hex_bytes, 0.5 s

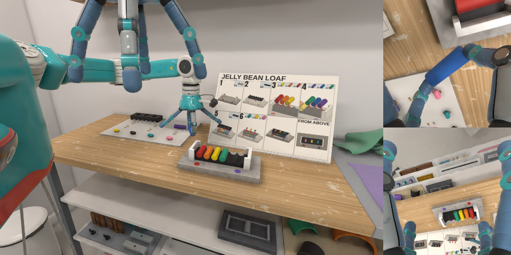R -61 21 239, 0 100 0, -14 0 99, 126, tips 0 -73 123, 72 0 123, 0 72 123, -72 0 123. L -4 254 633, 0 100 0, 17 0 -99, 51, tips 0 32 123, 103 0 101, 0 -33 123, -104 0 100. Base. Camera 348, 0 37 93, 100 1 0

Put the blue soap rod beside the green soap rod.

800800800800800800000800800800800800800800800800800800800BA8BFD7C48127F0C19B59800800800800800800800800800800800800800800800
